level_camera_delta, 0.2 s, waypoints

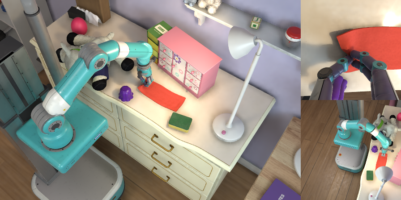R -32 1230 928, 3 100 -2, 84 -4 -55, 0, tips 0 -3 122, 10 6 123, -10 6 122. Camera 2062, -1 83 56, 100 1 0

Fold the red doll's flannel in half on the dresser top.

R518468488501500499500t500531474i500474484m500475485
